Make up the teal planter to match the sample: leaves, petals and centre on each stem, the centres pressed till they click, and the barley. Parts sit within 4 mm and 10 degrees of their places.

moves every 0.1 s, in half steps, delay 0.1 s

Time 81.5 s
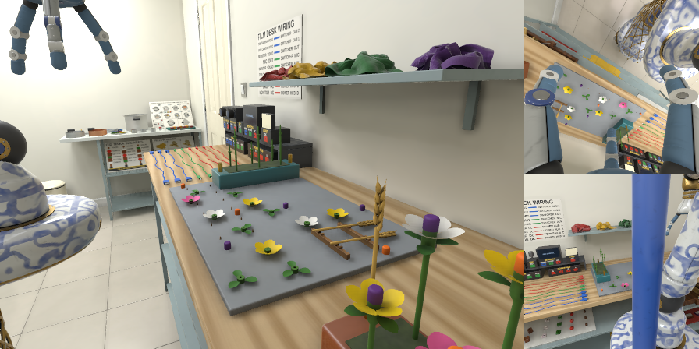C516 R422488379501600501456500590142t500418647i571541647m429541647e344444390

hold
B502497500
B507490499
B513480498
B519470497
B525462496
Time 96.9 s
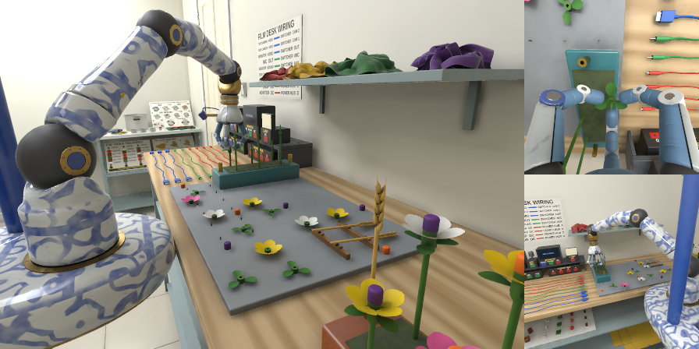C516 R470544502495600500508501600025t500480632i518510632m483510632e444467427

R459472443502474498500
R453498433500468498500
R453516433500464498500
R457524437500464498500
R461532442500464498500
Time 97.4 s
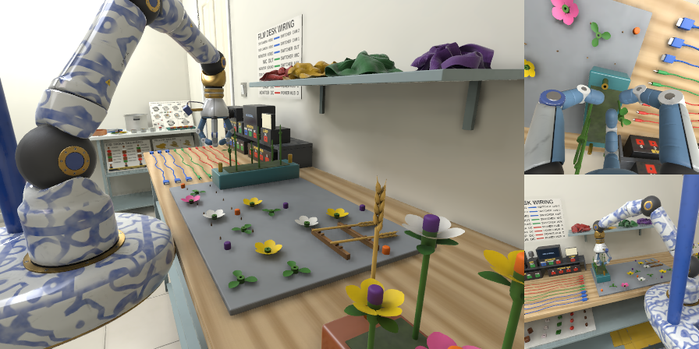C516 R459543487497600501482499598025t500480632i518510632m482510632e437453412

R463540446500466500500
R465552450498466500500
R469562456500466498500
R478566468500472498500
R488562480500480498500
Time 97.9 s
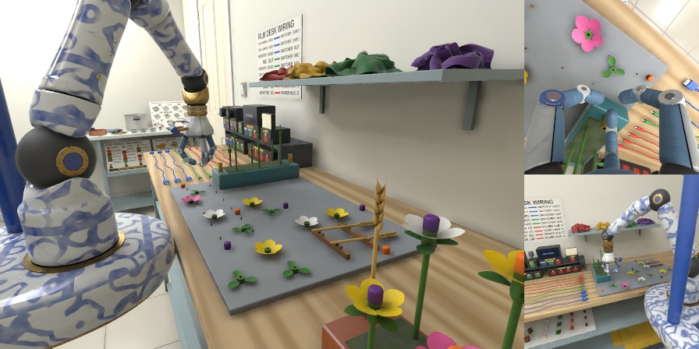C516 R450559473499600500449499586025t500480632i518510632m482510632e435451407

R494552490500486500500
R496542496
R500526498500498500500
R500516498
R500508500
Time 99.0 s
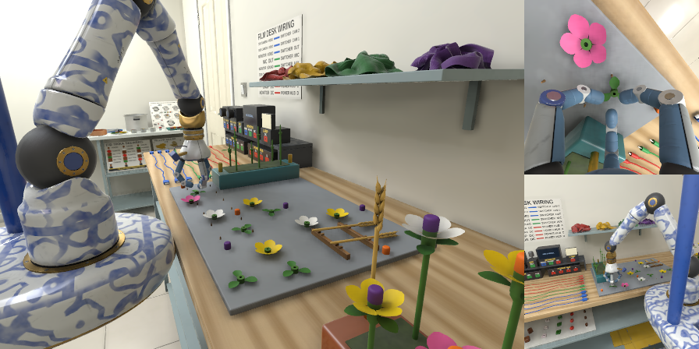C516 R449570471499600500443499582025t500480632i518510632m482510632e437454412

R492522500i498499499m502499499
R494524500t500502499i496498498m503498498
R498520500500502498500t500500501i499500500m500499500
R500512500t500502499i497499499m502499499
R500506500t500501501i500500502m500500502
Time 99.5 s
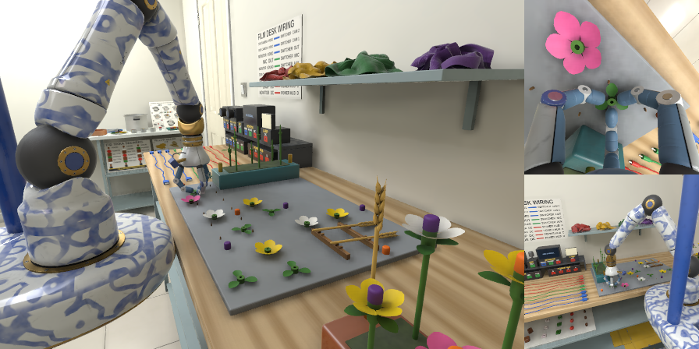C516 R448576472500600500444500583021t500481632i515509632m484509631e438456415

Rt500501500i499499500m501500500
Rt500500501i501500501m500500501
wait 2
Rt500505500i496498500m504498500
hold
Rt500505500i496498500m504498500
Rt500504500i496498500m504498500
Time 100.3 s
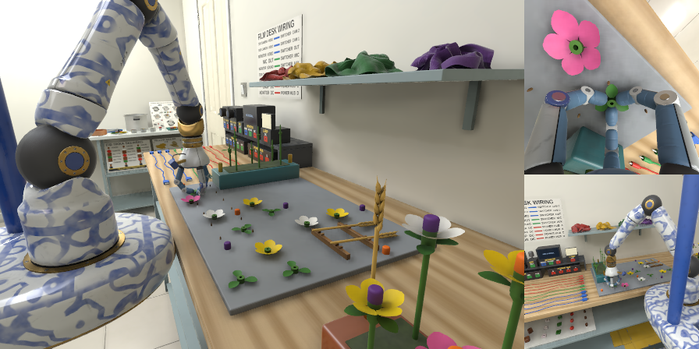C516 R448576472500600500444500583012t500486633i512507632m488507632e438456415

Rt500504500i496498500m504498500
Rt500501499i498499499m502499499
Rt500501498i497498497m503498497
hold
Rt500502498
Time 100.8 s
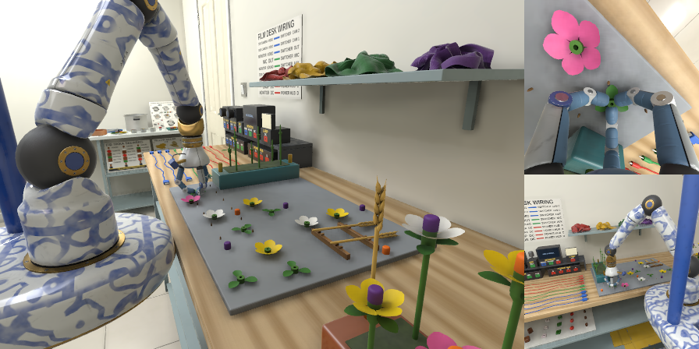C516 R448576472500600500444500583009t500487632i511506632m489506632e438456415

hold
hold
hold
R500488500
R500470500
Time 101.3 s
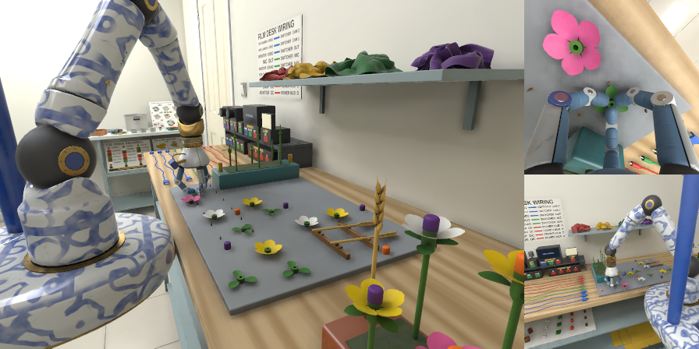C516 R448574472500600500444500583009t500487632i511506632m489506632e438455415

R502446502500506500500
R506418504500516500500
R512402508500524500500
R520398512498530500500
R530400518498534500500
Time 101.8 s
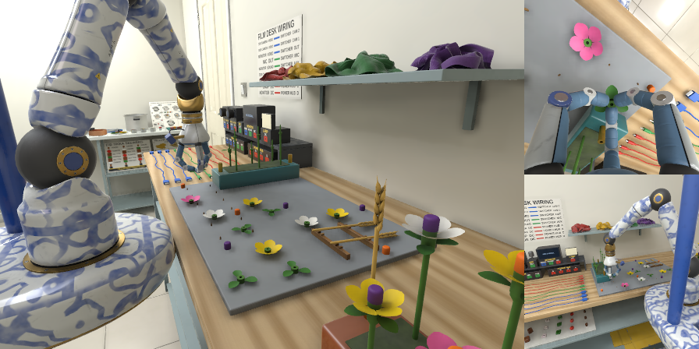C516 R450553473501600500459500591009t500487632i511506632m489506632e433449405

R538404522498538500500
R544408523498538500500
R550414529500538500500
R558420535500538500500
R566428537500534500500
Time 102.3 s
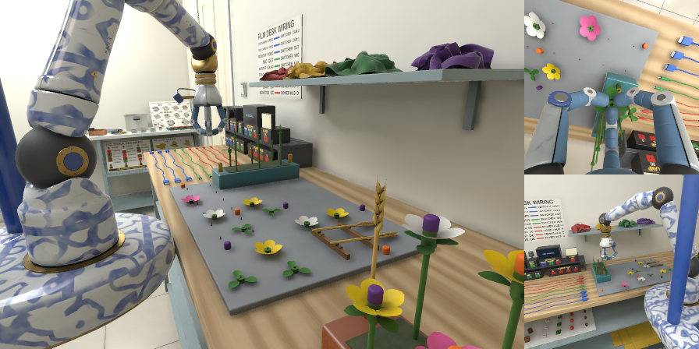C516 R463528480500600500493500600009t500487632i511506632m489506632e434450406

R569442539500530500500
R568466537500524500500
R552494529500516500500
R528522516500508498500
R510530504500504498500
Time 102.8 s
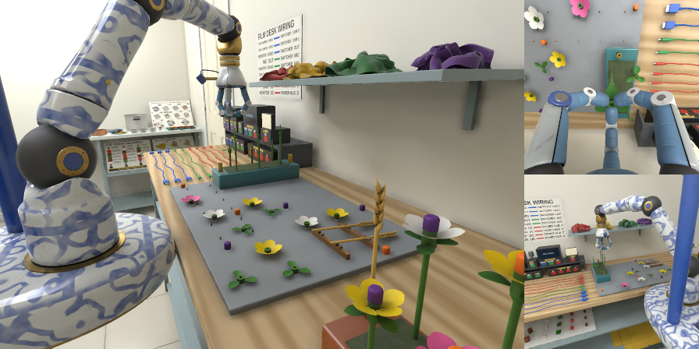C516 R477521488500600500512500599009t500487632i511506632m489506632e442457415

R502524500
R502514500
R500506500
R500502500
hold
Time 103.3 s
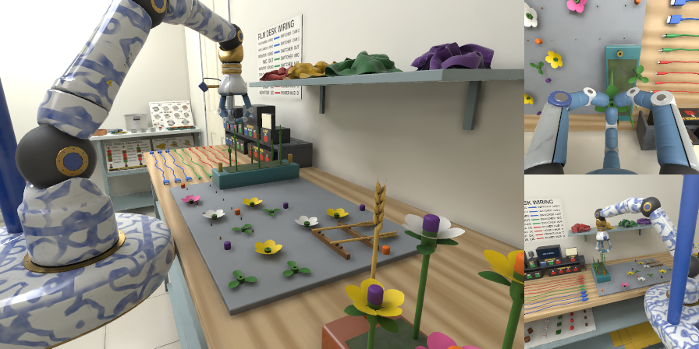C516 R477525488500600500512500599009t500487632i511506632m489506632e442457416

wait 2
R500502500
R500506500
R500510500500498500500
R500512500
R500510500
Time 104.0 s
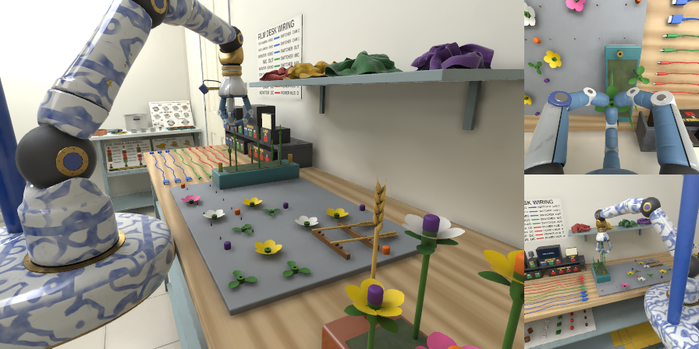C516 R477527489500600500512500599009t500487632i511506632m489506632e443458416

R500510500
R498510500
R500512500
R500512500
R500510500
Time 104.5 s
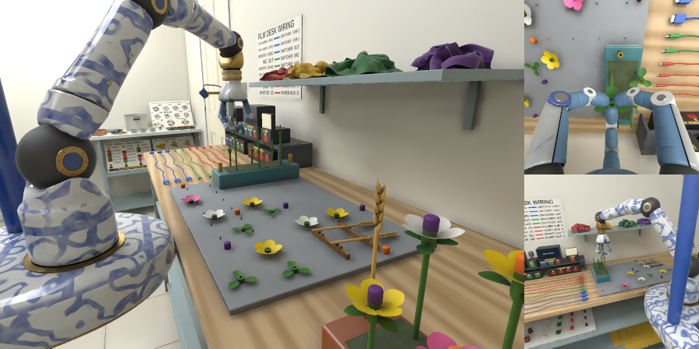C516 R477531489500600500512500599009t500487632i511506632m489506632e443458416

R500510500
R500512500
R500512500
R500510500
R500510500
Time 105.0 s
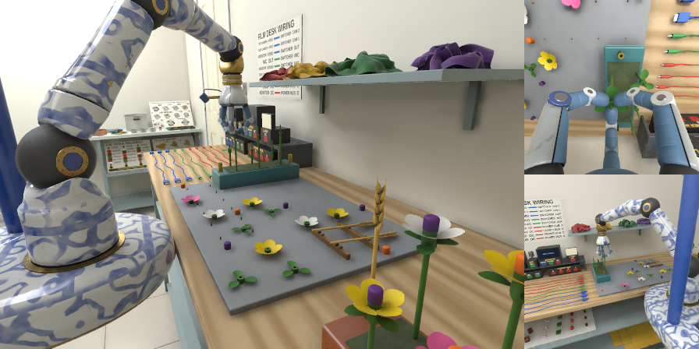C516 R477533489500600500512500599009t500487632i511506632m489506632e443458416

R500508502
hold
R500502500
hold
hold
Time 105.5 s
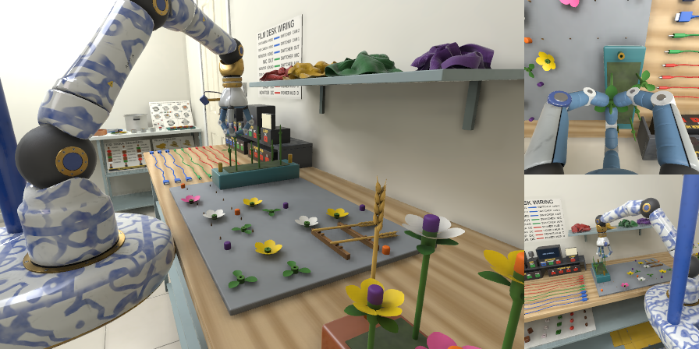C516 R477534489500600500512500599009t500487632i511506632m489506632e443458416

Rm502499499
Rt500501500i499499500m501500500
Rt500499500i501500500m499500500
Ri501501500m499501500
Rt500498500i502501500m498501500
Rt500498500i502501500
Rt500496500i504502500m497502500
Rt500491500i508505500m492505500
Rt500486500i513508500m487508500
Rt500484503i515510505m484509505
Rt500485509i517510512m483510512
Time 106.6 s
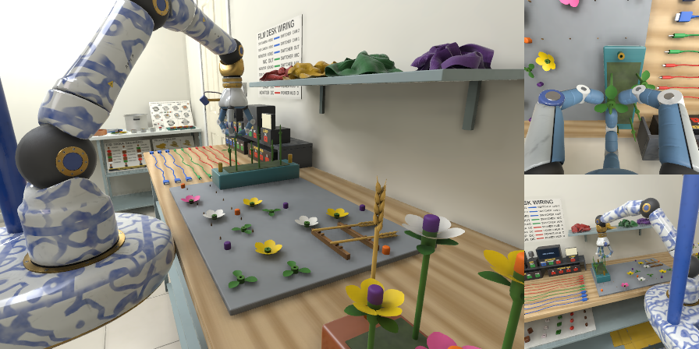C516 R477535489500600500512500599040t500471633i524514633m476514633e443458416

Rt500487512i511506511m490506511
Ri508505508m492505508
hold
Rt500497502
Rt500499500
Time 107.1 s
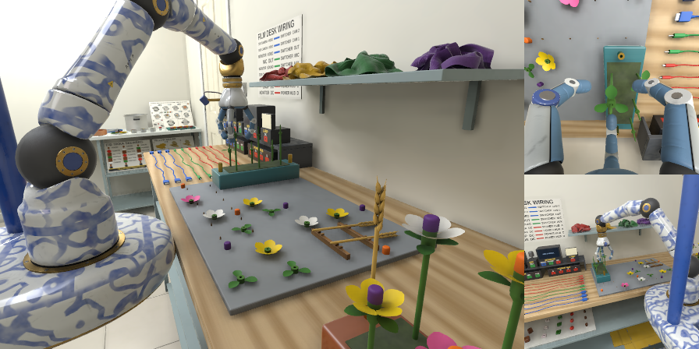C516 R477535489500600500512500599069t500459646i537522645m463521645e443458416

hold
hold
Rt500499500
R498484500t500499500
R498464500500498500500
R486460500500488500500
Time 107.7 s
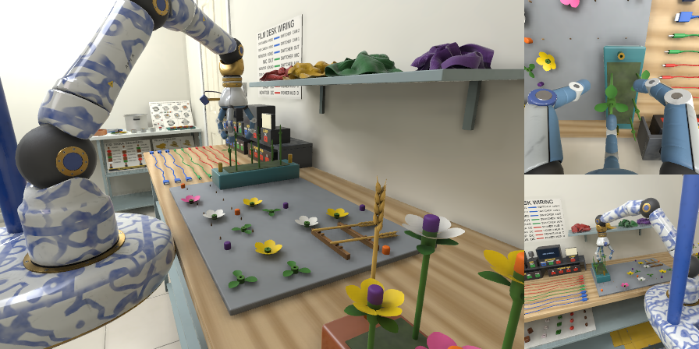C516 R477532489500600500511500599071t500457645i537522645m462522645e443458416

R468466498500474500500
R460480499500466498500
R460498499500462498500
R464512500500462500500
R466518500500462500500
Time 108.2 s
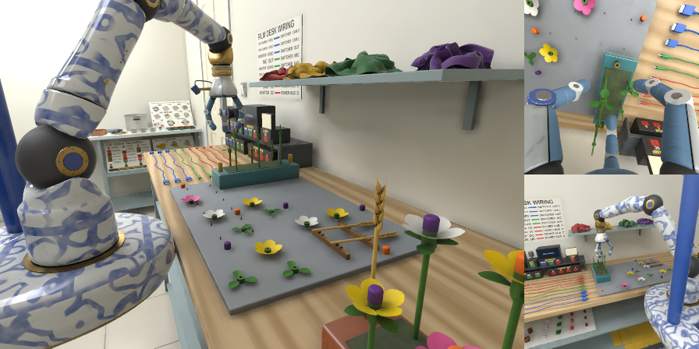C516 R468527488501600500484500599071t500457645i537522645m462522645e439455413

R470522498500462500500
R474524498500462500500
R478526498500462498500
R480528498500462498500
R482532498500462500500
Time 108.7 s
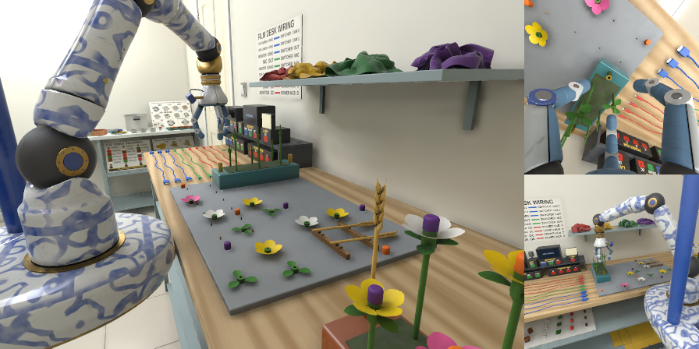C516 R461534488503600501449501586071t500457645i537522645m462522645e438454412

R482534500500462500500
R486536500500466500500
R488538498500470498500
R492534498500476498500
R494530500500484500500
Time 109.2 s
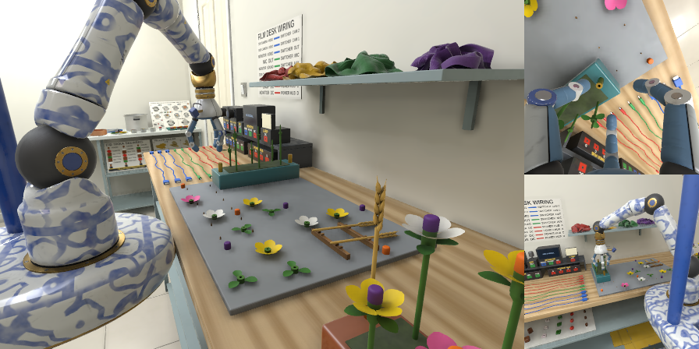C516 R457545488503600501423502564071t500457645i537522645m462522645e439455413

R498526500500490500500
R500520500
R500512500
hold
hold
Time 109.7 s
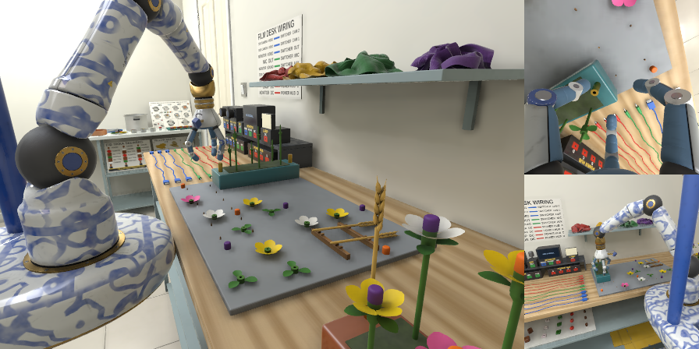C516 R457550488503600501420502560071t500457645i537522645m462522645e440456414

R500500498
hold
hold
R500504500t500499501i501500501m499500501
R502510500t500493501i506503501m495503501
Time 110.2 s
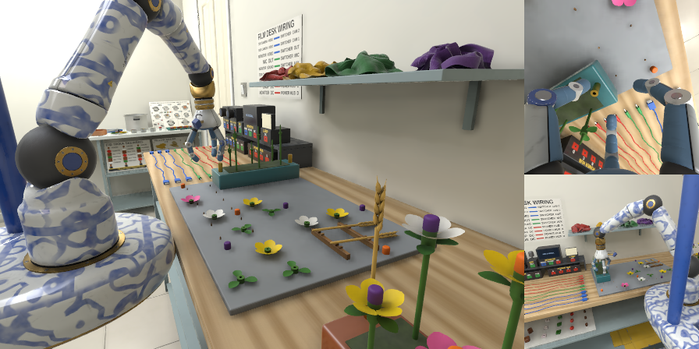C516 R457550488503600501420502561071t500457646i538522645m462522645e440456414

R502516500t500488501i510506501m490506501
R502518498t500484501i514508501m486508501
R500518498t500483500i516509500m484509500e496504506
R502516498t500483500i516509500m484509500
R502518500t500485500i516509500m484509500
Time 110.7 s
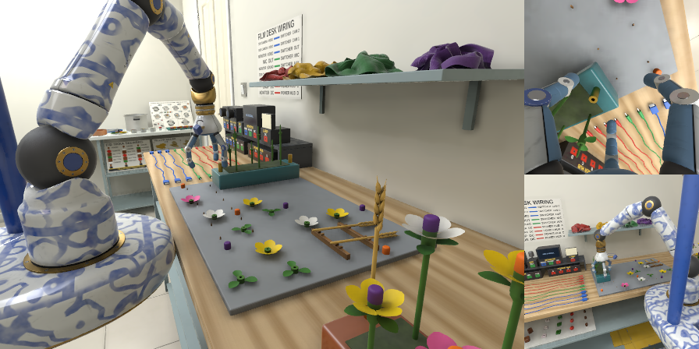C516 R457555488503600501420502561120t500432647i559534647m441534647e440457416

R504520500t500486501i515508500m485509500
R502520500
R500518498t500494500
R500520498t500495499i501501500
R500522500t500498499
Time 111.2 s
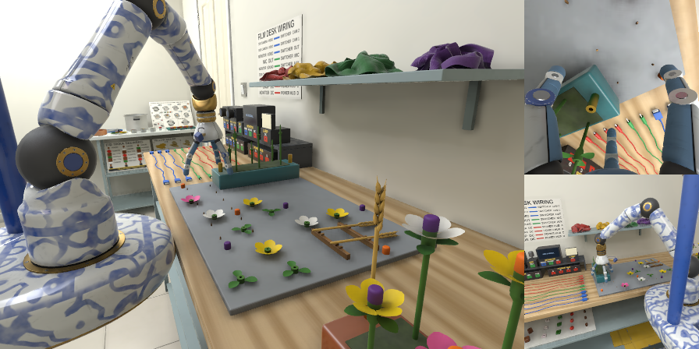C516 R458561488503600501420502561142t500419647i571541647m429541647e441459418

R500522500
R502520500
R502516500
R500512500
hold
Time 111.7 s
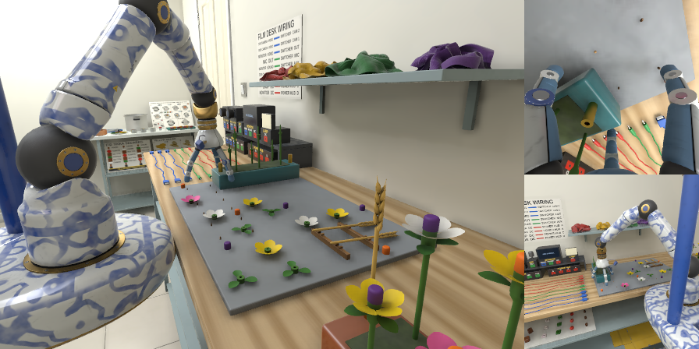C516 R458566488503600501421502561142t500418647i571541647m429541647e442460420

hold
R500500500
hold
Rt500503500i497498500m503498500
Rt500508500i492496500m508496500
Rt500512500i490494500m510494500
Rt500510499i491495499m509495499
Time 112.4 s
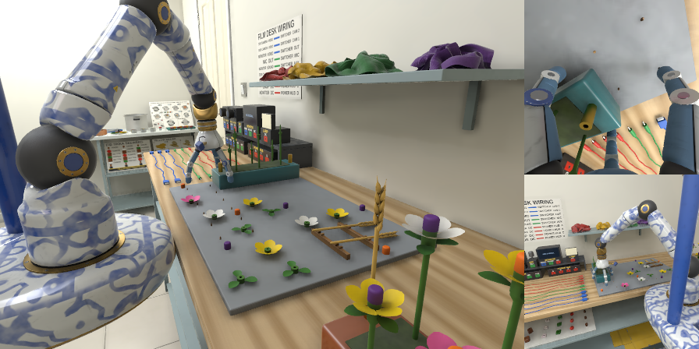C516 R458566488503600501421502561132t500426647i564537647m436537647e443460420

Rt500508499i491495499m509495499
Rt500506500i492495500m508495500
Rt500505500i496497500m504498500
Ri499499500m501499500
Rt500502502i489494501m512493501
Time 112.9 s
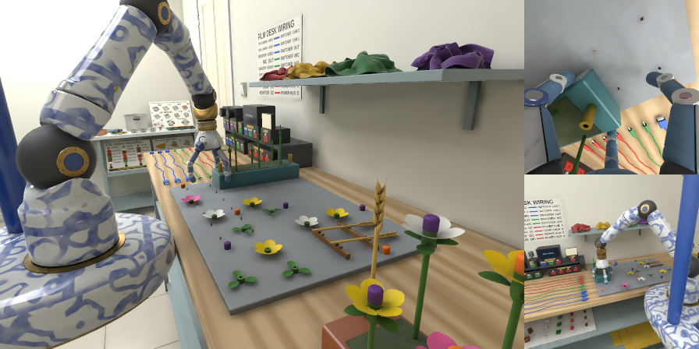C516 R458566488504600501421502561113t500435646i554531647m443533646e442460420

Rt500512502i477487499m525485500
Rt500520501i469483496m534480497
Ri478487497m530481498
R498500498500498502500t500520499i490494498m528481497
Rt500514499i504502501m520483498
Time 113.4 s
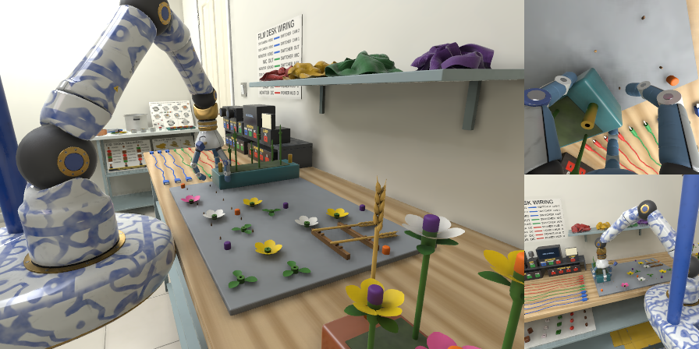C516 R458566488503600501421502561087t500438647i525514644m447534647e443461420

R496500498t500510500i511506502m516485499
R496500498500498500500t500506500i514508502m511487500
R494500496500500500500t500504500i513507501m510488500
R492500496500502500500t500504500i509506500m509490500
R488498492500506500500t500504501i507504500m508491500
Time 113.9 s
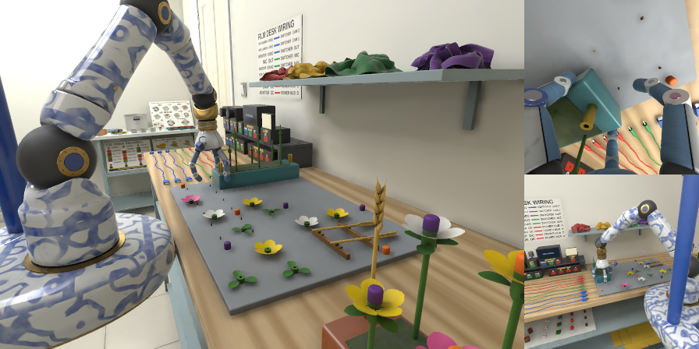C516 R458566488503600502421501561101t500435646i541523646m445532646e442460420

R484498488500512500500t500504501m508493500
R480498486500514500500t500503501i503502501m509494501
R478498486500514500500i502501500m512495501
R480498484498516500500t500501500i502501500
R480500484498516500500
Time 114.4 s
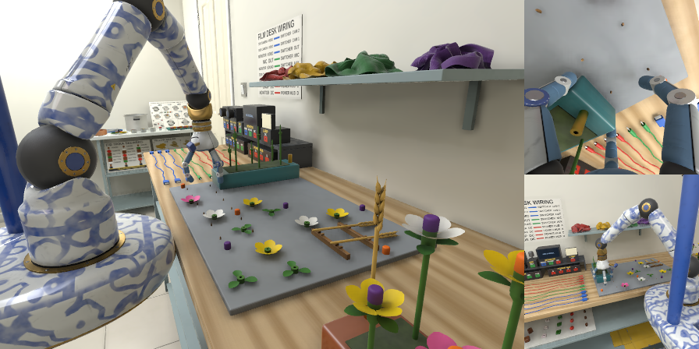C516 R453566486503600501429501571107t500437647i545526647m440535645e439458419

R480500484500516500500t500502500i507504500m508495502
R482500482500516500500i507504500m510493502
R504498500500496500500m513491503
Rm518489503
Rm517489502
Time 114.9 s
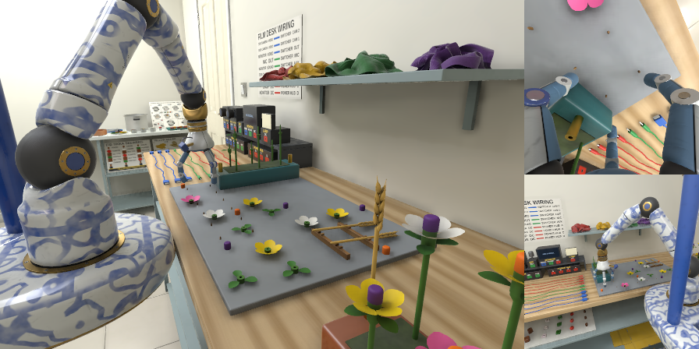C516 R451566486504600502432501573110t500439647i552530647m442535646e438458418

R500500496m515489501
Rm515488501
R500498498500500500500m515488501
Rm516487501
Rm516487501
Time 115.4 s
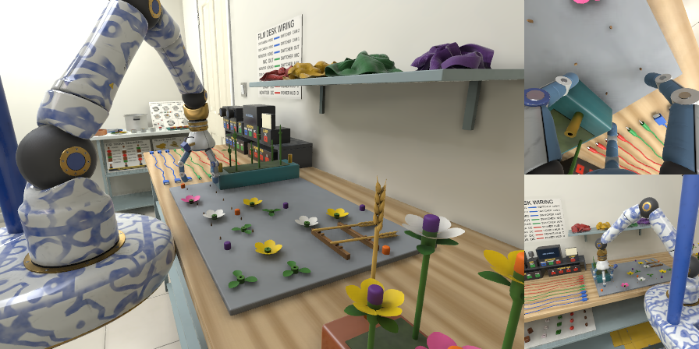C516 R451566487504600502431501573108t500439647i552530647m445533646e438458418

Rm516487500
Rt500496500i504502500m512489501
Rt500490500i509505500m507492502
Rt500487500i513508500m499497504
Rt500486501i515509500m494500505
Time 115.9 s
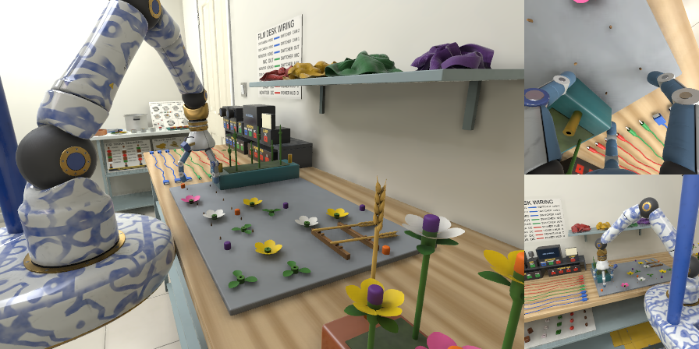C516 R451566486504600502431501573120t500430647i560535647m444532648e438458418

Rt500487500m490503503
Rt500491499m490504500
Rm491504498
Rt500500499m495505497
Rt500501500m497504497
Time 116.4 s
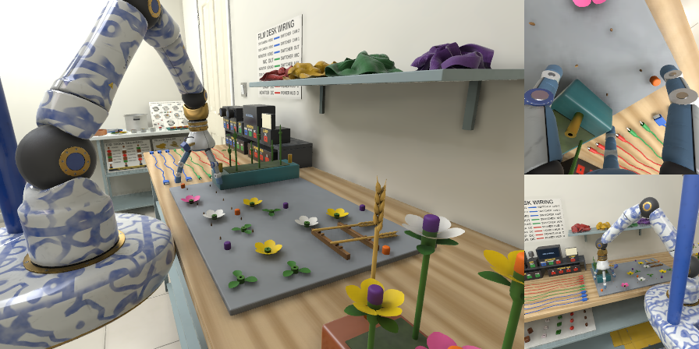C516 R451566486504600502432501573142t500418646i571541647m430538649e438458418

R504502500500498500500
R510502502500494498500
R516502504500490496500m499501499
R520502506500486496500
R520502508500484496500
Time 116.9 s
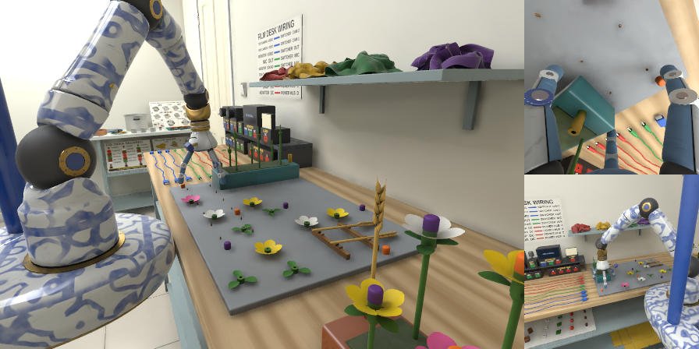C516 R455566487506600502427503568142t500418646i571541647m429540647e439459419

R516502508500486496500
R512500506500490498500
R510500502502494498500
R506500502502496498500
R502500502
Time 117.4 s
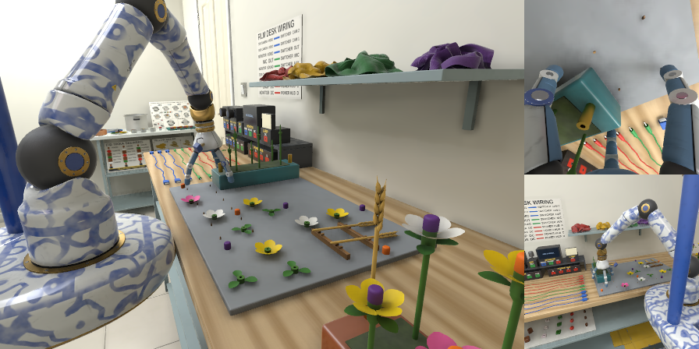C516 R458566488508600503421504561142t500418646i571541647m429541647e441460419

hold
R502500500
R502500498500498500500
hold
R500498500
hold
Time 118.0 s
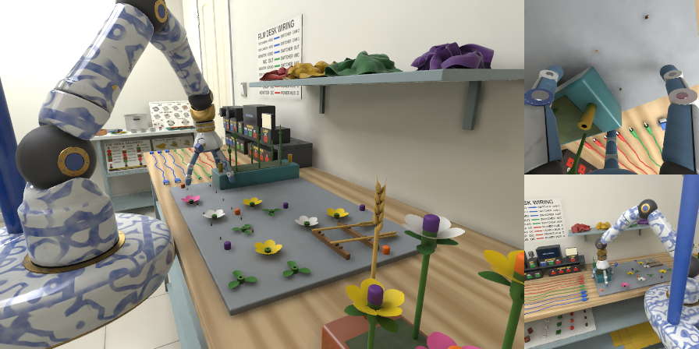C516 R458566488508600503420504560142t500418646i571541647m429541647e441460419

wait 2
Rt500506500i495497500m505497500
Rt500512500i490494500m510494500
Rt500512500i490494500m510494500
Rt500510500i491495500m510495500
Rt500506500i491495500m510495500
